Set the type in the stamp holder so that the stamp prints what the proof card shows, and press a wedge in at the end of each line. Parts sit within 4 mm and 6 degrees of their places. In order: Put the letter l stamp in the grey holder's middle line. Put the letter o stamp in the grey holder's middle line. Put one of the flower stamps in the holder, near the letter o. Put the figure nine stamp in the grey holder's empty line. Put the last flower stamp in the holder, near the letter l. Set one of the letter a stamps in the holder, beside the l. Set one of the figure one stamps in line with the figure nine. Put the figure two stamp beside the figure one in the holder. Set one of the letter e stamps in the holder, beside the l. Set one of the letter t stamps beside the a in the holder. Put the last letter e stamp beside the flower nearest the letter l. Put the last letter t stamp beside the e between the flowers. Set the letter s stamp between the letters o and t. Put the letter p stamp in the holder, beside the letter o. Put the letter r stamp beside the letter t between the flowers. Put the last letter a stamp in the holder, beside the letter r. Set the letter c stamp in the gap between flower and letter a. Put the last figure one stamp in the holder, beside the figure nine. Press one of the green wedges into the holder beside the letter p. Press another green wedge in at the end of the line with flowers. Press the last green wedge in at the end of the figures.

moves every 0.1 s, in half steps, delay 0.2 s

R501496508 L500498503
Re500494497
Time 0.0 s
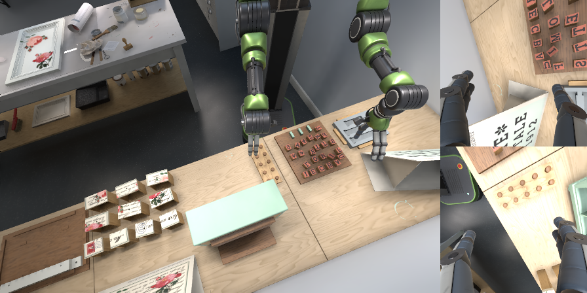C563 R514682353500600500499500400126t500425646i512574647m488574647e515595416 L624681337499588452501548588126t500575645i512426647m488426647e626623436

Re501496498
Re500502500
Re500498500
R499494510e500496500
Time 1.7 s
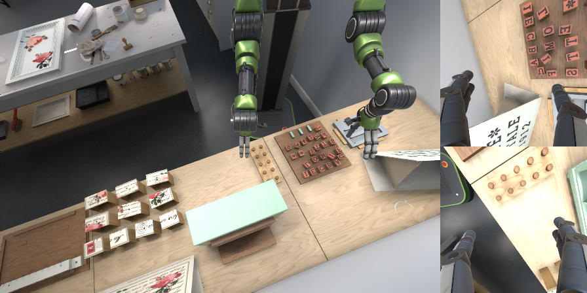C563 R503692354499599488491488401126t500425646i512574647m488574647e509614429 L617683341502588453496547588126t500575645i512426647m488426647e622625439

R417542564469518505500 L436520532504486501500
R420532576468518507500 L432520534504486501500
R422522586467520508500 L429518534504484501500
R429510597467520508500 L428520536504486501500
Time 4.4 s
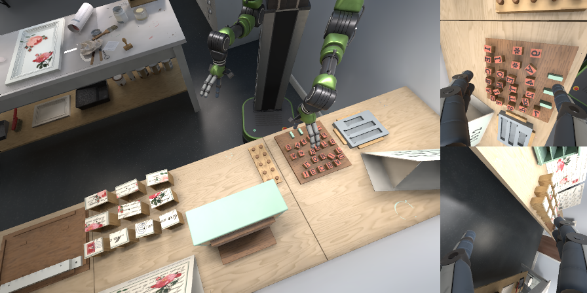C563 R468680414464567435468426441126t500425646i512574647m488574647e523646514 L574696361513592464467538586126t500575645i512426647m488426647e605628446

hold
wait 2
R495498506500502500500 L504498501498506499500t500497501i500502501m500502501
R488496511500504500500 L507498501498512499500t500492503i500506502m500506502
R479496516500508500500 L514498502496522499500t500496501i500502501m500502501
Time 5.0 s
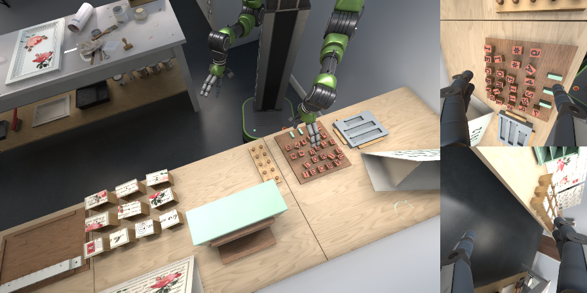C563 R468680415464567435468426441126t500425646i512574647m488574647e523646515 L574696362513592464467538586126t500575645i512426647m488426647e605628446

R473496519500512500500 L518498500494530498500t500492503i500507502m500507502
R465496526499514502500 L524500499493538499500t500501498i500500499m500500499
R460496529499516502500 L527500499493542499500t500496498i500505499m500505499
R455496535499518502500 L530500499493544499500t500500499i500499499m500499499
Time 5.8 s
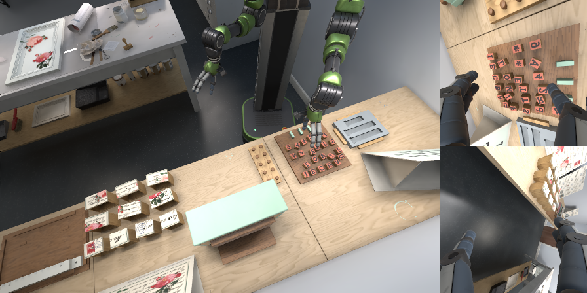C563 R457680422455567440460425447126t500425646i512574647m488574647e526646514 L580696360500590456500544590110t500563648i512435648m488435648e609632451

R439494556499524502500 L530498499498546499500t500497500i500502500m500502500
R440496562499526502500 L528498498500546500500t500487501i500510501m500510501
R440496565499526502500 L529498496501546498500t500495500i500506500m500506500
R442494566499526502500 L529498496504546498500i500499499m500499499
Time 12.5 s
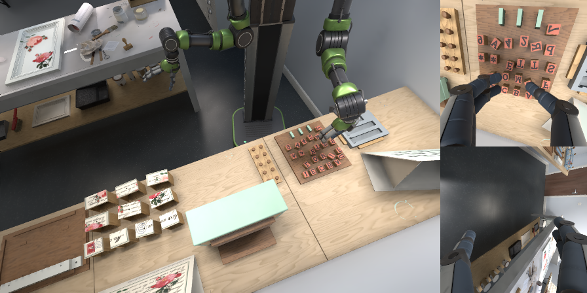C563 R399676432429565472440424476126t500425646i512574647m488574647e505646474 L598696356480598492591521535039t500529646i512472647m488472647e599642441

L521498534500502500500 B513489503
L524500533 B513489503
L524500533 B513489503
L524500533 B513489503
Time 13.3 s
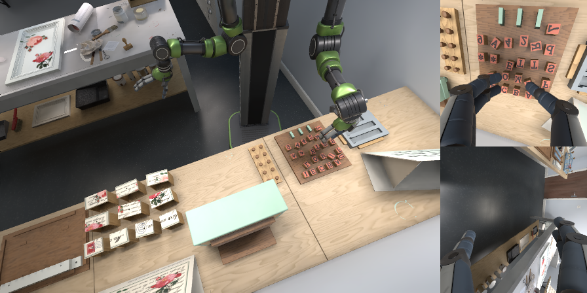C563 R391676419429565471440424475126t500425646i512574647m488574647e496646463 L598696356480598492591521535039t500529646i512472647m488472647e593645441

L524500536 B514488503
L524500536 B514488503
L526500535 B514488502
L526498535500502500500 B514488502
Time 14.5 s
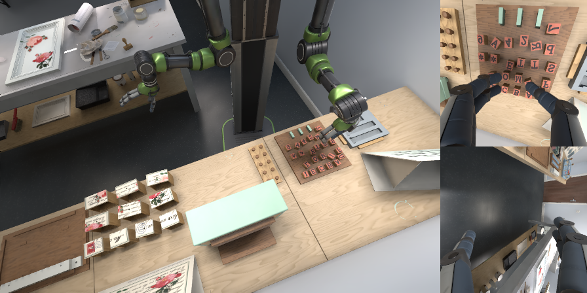C563 R378676397430565469441424474126t500425646i512574647m488574647e482646443 L598696356480598492591522535039t500529646i512472647m488472647e580647439

L523500535 B513488503
L526500538500502500500 B514488503
L526500538 B514488503
L524498536 B514488503
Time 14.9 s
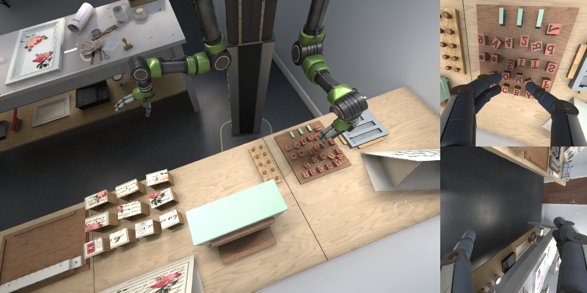C563 R374676389431565468441424473126t500425646i512574647m488574647e478646437 L598696356480598492591522535039t500529646i512472647m488472647e574648438

L524500536 B514488503
L523498535500502500500 B514488503
L523500535 B513488503
L523500535 B513488503
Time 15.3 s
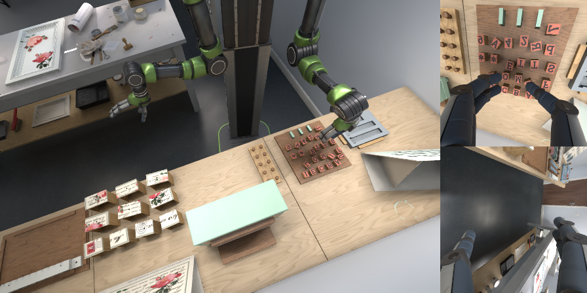C563 R370676381431565468441424473126t500425646i512574647m488574647e473646430 L599696356480598492591522535039t500529646i512472647m488472647e569648436

L524500536501502498500 B513488503
L524498536 B514488503
L523498535 B513488503
L521498534498502499500 B513489503
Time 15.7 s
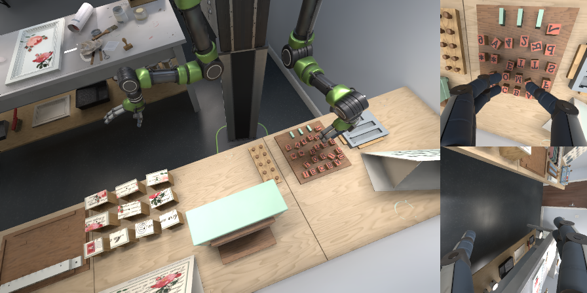C563 R366676375431565467442424472126t500425646i512574647m488574647e469646424 L598696356480598492591522535039t500529646i512472647m488472647e563647434

L521500534 B513489502
L523500535 B513489502
L524500533500502500500 B513489503
L523500532 B512489503
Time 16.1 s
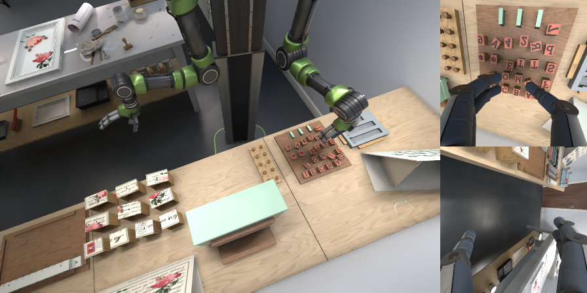C563 R363676368431565467442424472126t500425646i512574647m488574647e465646418 L598696356480598492591522535039t500529646i512472647m488472647e557647432

L521500534 B512489503
L520498532 B512489502
L521498531 B512490502
L521500531500502500500 B512490502
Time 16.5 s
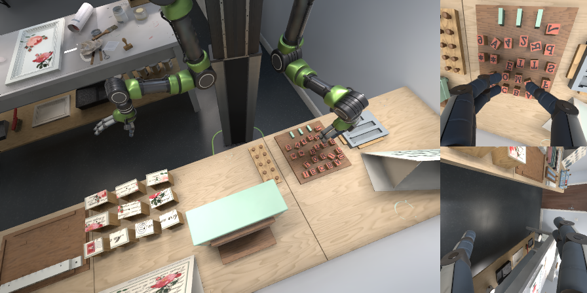C563 R359676360432565466442424471126t500425646i512574647m488574647e461646412 L598696356480598492591522535039t500529646i512472647m488472647e551647429

L521500531 B512490503
L521500531 B512490503
L520498530 B511490503
L518498528 B511490502
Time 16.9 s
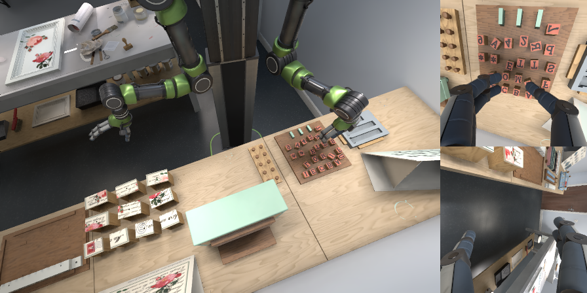C563 R356676355432565466442424471126t500425646i512574647m488574647e458646406 L599696356480598492591522535039t500529646i512472647m488472647e545646425

L518500528501502498500 B510490502
L518500528 B510491502
L518500528 B510491502
L519500527 B510491502
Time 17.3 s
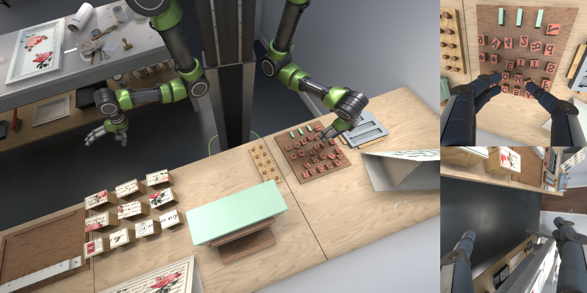C563 R352676348432565465442424471126t500425646i512574647m488574647e454646401 L599696356480598492591521535039t500529646i512472647m488472647e540646421

L518500525 B510492502
L516500524 B510492502
L516500524500502500500 B509492502
L516500524 B509492502
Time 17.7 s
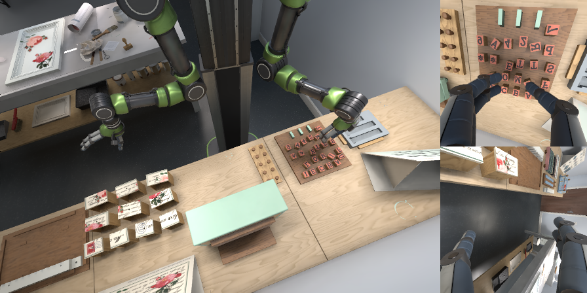C563 R350676343432565465443424470126t500425646i512574647m488574647e452646396 L599696356480598493591521535039t500529646i512472647m488472647e535646417

L516498524 B508492502
L515498523 B508493502
L513498522 B508493502
L513500522 B508493502
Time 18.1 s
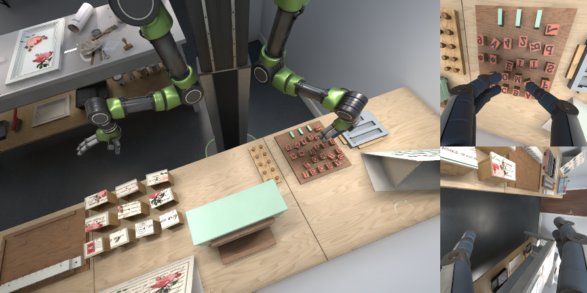C563 R348676338433565464443424470126t500425646i512574647m488574647e449646392 L599696356480598493591521535039t500529646i512472647m488472647e531646413

L514500520 B508493501
L513500519500502500500 B507494501
L511500517 B507494501
L511500517 B506494502
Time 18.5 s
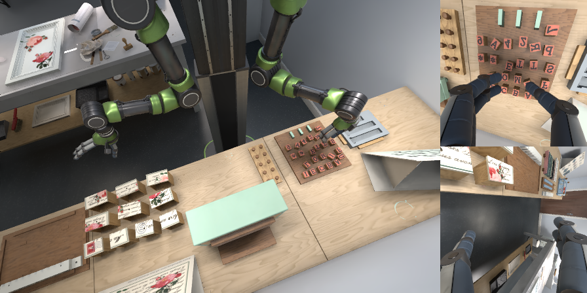C563 R346676334433565464443424470126t500425646i512574647m488574647e447646388 L599696356480598492591521535039t500529646i512472647m488472647e528646409

L511500517 B506495502
L511500517 B506495501
L510500516 B506495501
L510500513 B505495501
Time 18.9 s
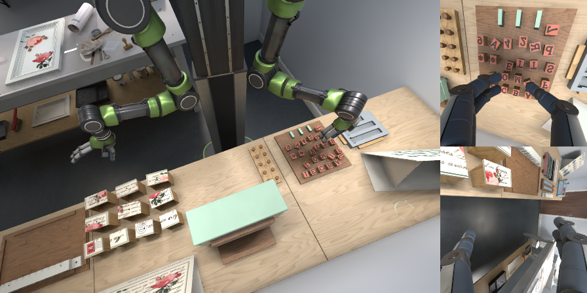C563 R344676330433565464443424469126t500425646i512574647m488574647e445646385 L599696357480598492591522535039t500529646i512472647m488472647e525646406

L507498514 B505496501
L508498515 B504496501
L508500512 B504496501
L508500512 B504497501
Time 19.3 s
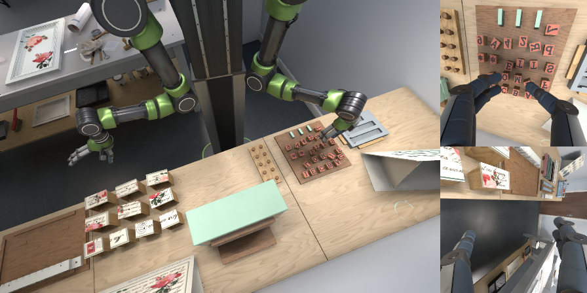C563 R343676328433565464443424469126t500425646i512574647m488574647e443646383 L599696356480598492591522535039t500529646i512472647m488472647e523646403

L507500511500502500500 B504497501
L507500511 B503497501
L506500508 B503497500
L504498508
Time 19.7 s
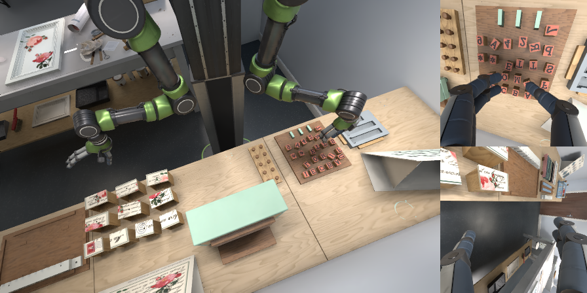C563 R342676325433565463443424469126t500425646i512574647m488574647e442646381 L599696357480598493591522535039t500529646i512472647m488472647e522646401

B502499500
L503500505 B502499501
L503500505 B502498501
hold
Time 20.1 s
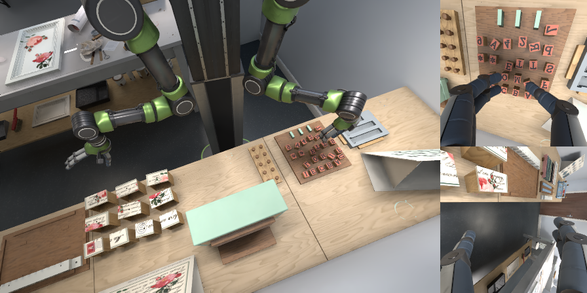C563 R341676324433565463443424469126t500425646i512574647m488574647e442646380 L599695357480598492591522535039t500529646i512472647m488472647e521646400

L502500504
hold
hold
hold
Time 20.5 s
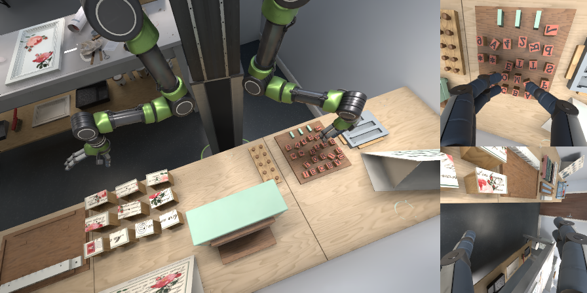C563 R341676324433565463443424469126t500425646i512574647m488574647e442646380 L599696357480598493591522535039t500529646i512472647m488472647e521646399

hold
hold
L492506494501498498500t500496500i500504500m500504500
L485514487501494496500t500495500i500506500m500506500
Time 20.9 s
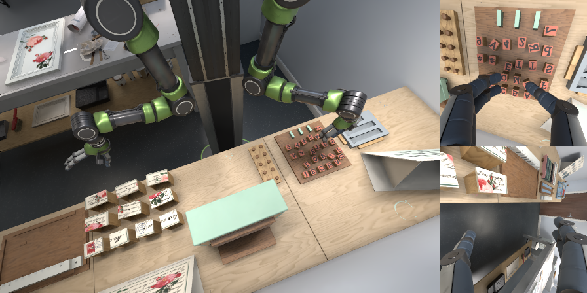C563 R341676324433565463443424469126t500425646i512574647m488574647e442646380 L599696357480598493591522535039t500529646i512472647m488472647e521646399

L466528472504488493500t500495500
L452538457503482490500t500497499i500503499m500503499
L435550437506476487500t500490497i500507498m500507498
L428558424507474482500t500497499i500503499m500503499
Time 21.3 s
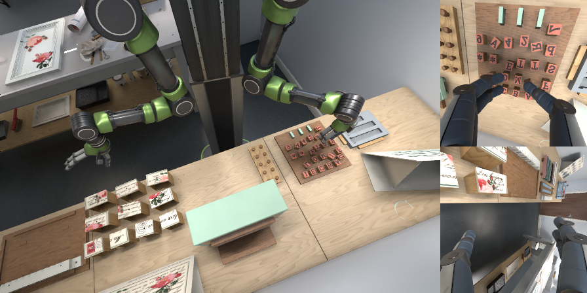C563 R341676324433565463443424469126t500425646i512574647m488574647e442646380 L596698354482598493590519539029t500524646i512477647m488477647e520645402

L427562422507474482500t500494499i500505499m500505499
L431564426507476485500t500504502i500498501m500498501
L446562444506480490500
L463556461504486493500t500504501
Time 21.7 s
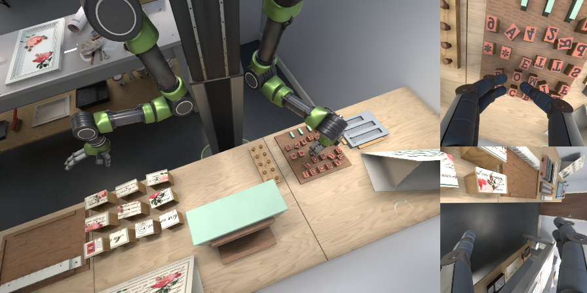C563 R341676324433565463443424469126t500425646i512574647m488574647e442646380 L586708343492600495585509551018t500518644i512482645m488482645e526645407

L480544480
L491532489
L497518497500498500500
hold
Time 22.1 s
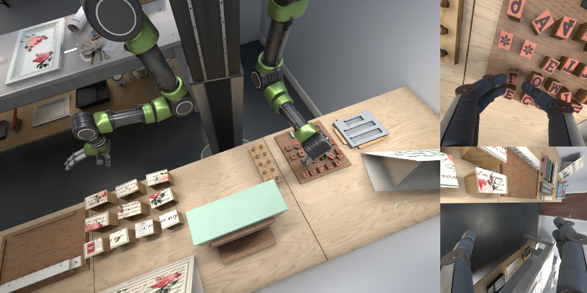C563 R341676324433565463443424469126t500425646i512574647m488574647e442646380 L580717336497600498581504558025t500522645i512480646m488480646e530646404

hold
hold
hold
hold
L500500500
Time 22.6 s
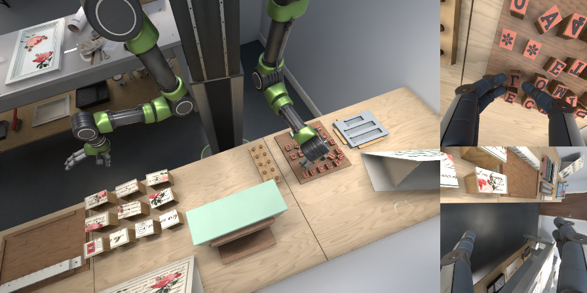C563 R341676324433565463443424469126t500425646i512574647m488574647e442646380 L580718336497600498581504558025t500522645i512480646m488480646e531646404

hold
hold
L500500500
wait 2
L502508501500498500500
L500518503
L502526501499498502500
L500528500499498502500
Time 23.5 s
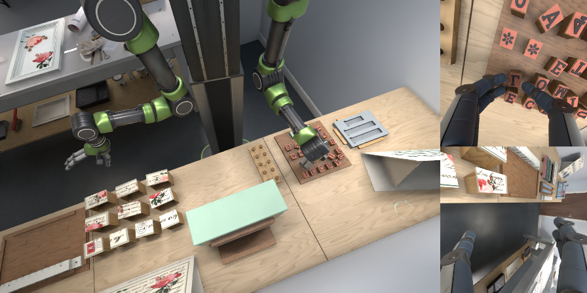C563 R341676324433565463443424469126t500425646i512574647m488574647e442646380 L580719336497600498581504559025t500522645i512480646m488480646e531646403

L500526500
L502520501
L502514501
hold
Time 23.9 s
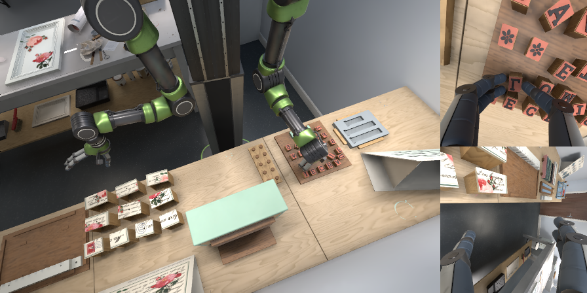C563 R341676324433565463443424469126t500425646i512574647m488574647e442646380 L580723335496600497580505560025t500522645i512480646m488480646e531647402

hold
L500500503
Lt500496500i500504500m500504500
Li500505500m500505500
Lt500496500
